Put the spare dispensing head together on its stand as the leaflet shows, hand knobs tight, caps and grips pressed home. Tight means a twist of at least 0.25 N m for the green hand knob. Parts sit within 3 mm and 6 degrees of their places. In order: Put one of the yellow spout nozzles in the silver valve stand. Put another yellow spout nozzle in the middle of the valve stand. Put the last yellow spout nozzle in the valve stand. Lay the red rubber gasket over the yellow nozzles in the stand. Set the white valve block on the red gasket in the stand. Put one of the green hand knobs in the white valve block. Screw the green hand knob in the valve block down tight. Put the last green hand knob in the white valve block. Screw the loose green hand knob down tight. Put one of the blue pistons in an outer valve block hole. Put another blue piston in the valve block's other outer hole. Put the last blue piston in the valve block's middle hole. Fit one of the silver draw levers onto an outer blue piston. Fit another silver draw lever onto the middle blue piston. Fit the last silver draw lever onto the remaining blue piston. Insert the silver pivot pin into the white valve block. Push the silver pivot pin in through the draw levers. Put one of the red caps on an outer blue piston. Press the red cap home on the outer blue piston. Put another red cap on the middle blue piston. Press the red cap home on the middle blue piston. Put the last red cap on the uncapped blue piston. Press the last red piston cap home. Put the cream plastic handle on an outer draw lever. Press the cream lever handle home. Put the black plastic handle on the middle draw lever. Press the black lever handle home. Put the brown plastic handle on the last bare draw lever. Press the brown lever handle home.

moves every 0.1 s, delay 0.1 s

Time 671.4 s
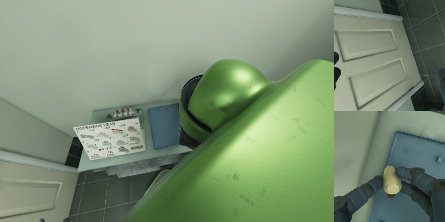C555 R542689424511594533558521421015t500485645i512516646m488518647e528655308 L356703210435571527565571472126t500575645i512426647m488426647e467657195 E448555

R449484481500492501500t500503499i500497499m500496498
R448484481500492502500t500504499m500496499
R449485482499492502500
R449486483499492502500t500504499
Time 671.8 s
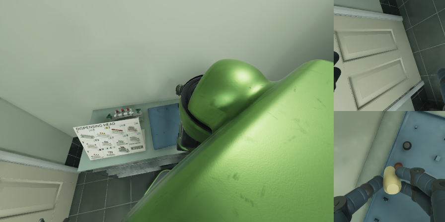C555 R525683418507594534564521426015t500484645i512516646m488518646e525656302 L356703209435571527565571472126t500575645i512426647m488426647e467657195 E448555

R450487483499491501500
R450486483498491501500
R451485483498491501500
R451484483498492501500
